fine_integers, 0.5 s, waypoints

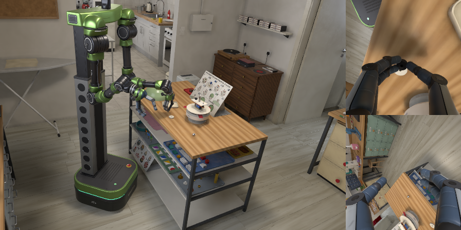R 504 -362 325, 62 -12 -78, -78 -1 -62, 72, tips 0 -45 145, 12 44 147, -12 44 147. L 456 228 56, -2 -7 -100, 35 93 -7, 12, tips 0 14 142, 12 -13 145, -12 -16 145. Base. Camera 1010 -1755 1093, -22 86 -47, 95 29 9
50421,-36159,32516,-18365,19038,-7675,7216,0,-4502,14508,1151,4409,14658,-1152,4439,14678,45553,22801,5632,-5563,-30813,1086,1185,0,1445,14242,1152,-1267,14478,-1152,-1634,14533,0,0,0

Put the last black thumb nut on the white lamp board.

50457,-36124,32517,-18368,19037,-7676,7271,0,-4502,14522,1152,4421,14655,-1151,4475,14678,57918,23119,17263,-2658,-31255,1092,0,0,-259,13513,1152,-138,14000,-1151,184,13780,3,1,-3
